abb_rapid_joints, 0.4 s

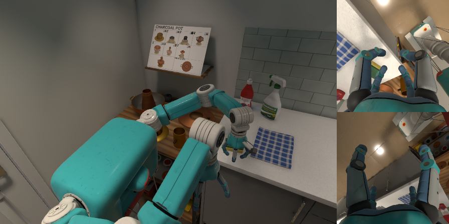R joints 117 31 -56 74 111 -116 -13, 413 -28 345, 0 0 -100, 0 100 0, 126, tips 0 -73 123, 72 0 123, 0 72 123, -72 0 123. L joints 100 64 -68 95 -74 102 -32, 477 254 220, 2 2 -100, 5 -100 -2, 43, tips 0 28 123, 29 0 123, 0 -28 123, -28 0 123. Torso joints 338. Base. Camera 491 -381 882, -37 73 -58, 91 42 -6
T_ROB_R: MoveAbsJ [116.9,30.5,-55.8,73.8,110.6,-115.8,-12.6], vmax, fine, tool0;
T_ROB_R: g_MoveTo 126.1;
T_ROB_R: Set_thumb [0.0,-72.6,123.2];
T_ROB_R: Set_index [72.4,0.0,123.3];
T_ROB_R: Set_middle [0.0,72.4,123.3];
T_ROB_R: Set_ring [-72.4,0.0,123.3];
T_ROB_L: MoveAbsJ [99.6,63.9,-68.2,95.0,-74.3,102.1,-32.2], vmax, fine, tool0;
T_ROB_L: g_MoveTo 43.2;
T_ROB_L: Set_thumb [0.0,28.4,123.4];
T_ROB_L: Set_index [29.0,0.0,123.0];
T_ROB_L: Set_middle [0.0,-28.2,122.8];
T_ROB_L: Set_ring [-28.2,0.0,123.2];
Set_torso [338.1];
Set_base [0.0,0.0,0.0];

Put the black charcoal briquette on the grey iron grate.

T_ROB_R: MoveAbsJ [116.9,30.6,-55.7,74.0,110.6,-115.7,-12.3], vmax, fine, tool0;
T_ROB_R: Set_thumb [0.0,-72.5,123.2];
T_ROB_R: Set_middle [0.0,72.3,123.3];
T_ROB_L: MoveAbsJ [99.6,64.2,-68.1,95.5,-74.3,102.1,-32.1], vmax, fine, tool0;
T_ROB_L: g_MoveTo 42.8;
T_ROB_L: Set_thumb [0.0,28.0,123.2];
T_ROB_L: Set_index [28.9,0.0,123.1];
T_ROB_L: Set_middle [0.0,-28.1,123.3];
T_ROB_L: Set_ring [-27.5,0.0,122.8];
Set_base [-2.9,-11.4,11.4];
